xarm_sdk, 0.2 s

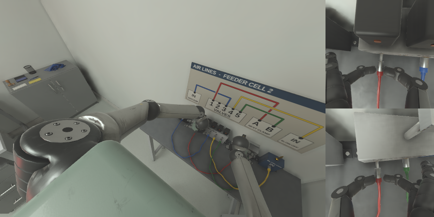R 646 -177 44, 36 -24 -90, -4 -97 24, 15, tips 0 -17 129, 23 91 137, 0 15 131, -23 91 138. L 653 109 44, 38 10 -92, -1 -99 -11, 14, tips 0 17 129, 23 -96 135, 0 -15 131, -23 -93 137. Base. Camera 121 47 807, 54 40 -74, 59 -81 0
right.set_servo_cartesian([645.5, -177.4, 44.1, 165.3, -21.0, 2.7])
right.set_gripper_position(98)
right.move_thumb(0.0, -17.5, 129.0)
right.move_index(23.0, 91.4, 137.4)
right.move_middle(0.0, 14.7, 131.2)
right.move_ring(-23.0, 91.1, 137.6)
left.set_servo_cartesian([653.0, 109.4, 43.9, -173.3, -22.2, -2.9])
left.set_gripper_position(95)
left.move_thumb(0.0, 16.7, 129.0)
left.move_index(23.0, -95.8, 135.1)
left.move_middle(0.0, -15.1, 131.2)
left.move_ring(-23.0, -93.2, 136.9)
base.move(0.0, 0.0, 0.0)

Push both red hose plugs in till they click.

right.set_servo_cartesian([633.8, -178.9, 41.5, 163.8, -27.9, 3.4])
right.set_gripper_position(96)
right.move_thumb(0.0, -16.5, 129.1)
right.move_index(23.0, 100.4, 131.4)
right.move_middle(0.0, 15.0, 130.3)
right.move_ring(-23.0, 100.1, 131.6)
left.set_servo_cartesian([637.4, 109.9, 41.3, -173.2, -29.3, -4.0])
left.set_gripper_position(94)
left.move_thumb(0.0, 16.2, 129.1)
left.move_index(23.0, -101.8, 130.1)
left.move_middle(0.0, -14.9, 130.4)
left.move_ring(-23.0, -102.2, 129.9)
base.move(0.1, 0.0, 0.0)
